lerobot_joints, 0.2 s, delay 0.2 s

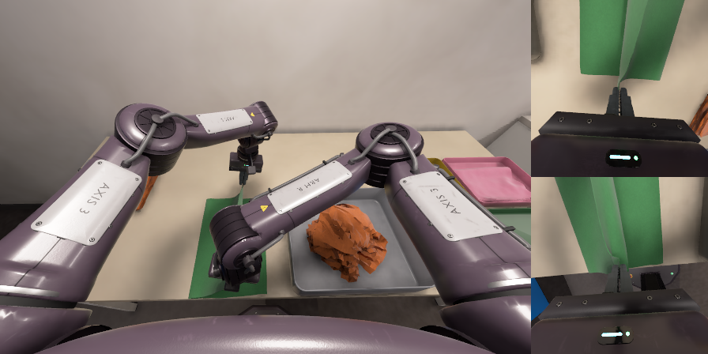R joints 86 0 -104 119 -72 -21 32, 260 80 116, 12 21 -97, -9 -97 -22, 2. L joints 94 -5 -125 46 -78 23 -35, 580 79 115, -8 21 -98, -8 97 21, 2. Torso joints 768. Base. Head 0 50. Camera 131 -13 678, 64 1 -77, 0 -100 -1
{"right_j1.pos": 86.5, "right_j2.pos": 0.2, "right_j3.pos": -104.3, "right_j4.pos": 118.7, "right_j5.pos": -71.8, "right_j6.pos": -21.4, "right_j7.pos": 31.7, "right_grip.pos": 2, "left_j1.pos": 93.9, "left_j2.pos": -4.6, "left_j3.pos": -125.3, "left_j4.pos": 45.9, "left_j5.pos": -78.4, "left_j6.pos": 23.2, "left_j7.pos": -35.0, "left_grip.pos": 2, "t1.pos": 768.3, "forward.pos": 0.0, "left.pos": 0.0, "turn_left.pos": 0.0, "pan.pos": 0.0, "tilt.pos": 50.1}

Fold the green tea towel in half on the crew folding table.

{"right_j1.pos": 86.5, "right_j2.pos": 0.5, "right_j3.pos": -104.4, "right_j4.pos": 119.0, "right_j5.pos": -71.7, "right_j6.pos": -21.4, "right_j7.pos": 31.7, "right_grip.pos": 0, "left_j1.pos": 94.0, "left_j2.pos": -4.5, "left_j3.pos": -125.2, "left_j4.pos": 46.3, "left_j5.pos": -78.4, "left_j6.pos": 23.0, "left_j7.pos": -34.7, "left_grip.pos": 0, "t1.pos": 768.3, "forward.pos": 0.0, "left.pos": 0.2, "turn_left.pos": 0.0, "pan.pos": 0.0, "tilt.pos": 50.1}
